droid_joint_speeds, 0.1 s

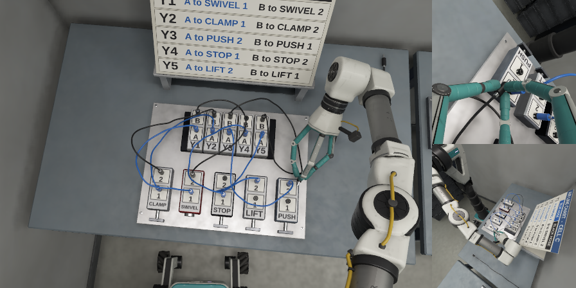R joints 70 29 -96 25 -71 114 75, 482 -289 69, -71 25 -66, -2 93 38, 8, tips 0 -13 199, 6 3 198, -9 7 199. Torso joints 444. Base. Camera 310 -67 1083, 24 1 -97, 2 -100 -1

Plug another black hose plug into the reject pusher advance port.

[0.00, 0.00, 0.00, 0.00, 0.00, 0.00, 0.00, 1.00, 0.000, 0.000, 0.000, 0.000, 0.000, 0.000, 0.000, 0.000, 0.000, 0.000, 0.000, 0.000, 0.00]
